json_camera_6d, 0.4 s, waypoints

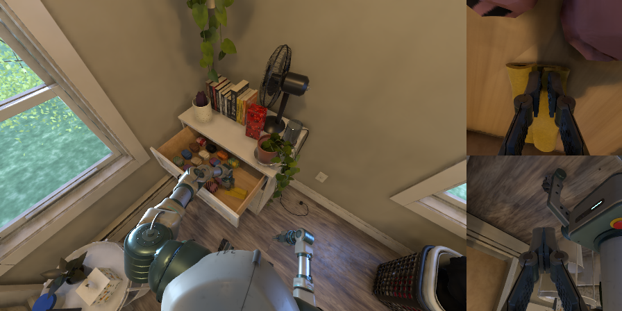R 244 477 1004, -43 40 81, 9 91 -40, 0. L -33 222 1196, 5 62 79, 31 -76 57, 8. Base. Head 25 55. Camera 1678, 0 -57 -82
{"right": {"position": [0.244, 0.477, 1.004], "rotation": [0.898, 0.098, 0.429, 0.094, 0.910, -0.404], "gripper": 0.000}, "left": {"position": [-0.033, 0.222, 1.196], "rotation": [-0.948, -0.220, 0.230, 0.315, -0.755, 0.575], "gripper": 0.008}, "base": [0.000, 0.000, 0.000], "head": [0.435, 0.960]}

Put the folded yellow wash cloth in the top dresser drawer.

{"right": {"position": [0.244, 0.477, 1.004], "rotation": [0.898, 0.098, 0.429, 0.094, 0.910, -0.405], "gripper": 0.000}, "left": {"position": [-0.032, 0.221, 1.196], "rotation": [-0.948, -0.221, 0.230, 0.315, -0.756, 0.574], "gripper": 0.008}, "base": [0.000, 0.000, 0.000], "head": [0.434, 0.959]}
